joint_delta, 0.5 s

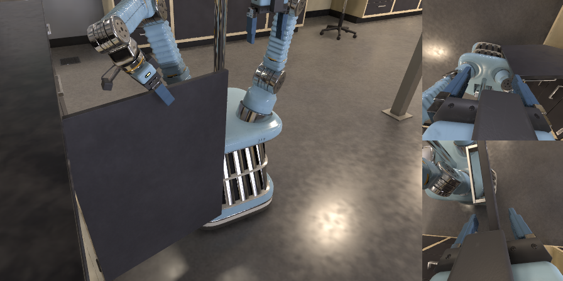R joints 50 -7 19 91 10 107 -130, 308 -362 803, -11 53 -84, 98 21 0, 70. L joints -58 20 -2 62 -11 115 53, 312 -25 929, 0 0 -100, 0 -100 0, 94. Torso joints 214. Camera 1078 -582 1203, -73 36 -58, 44 90 1

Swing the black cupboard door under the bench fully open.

R483482508419498542527524
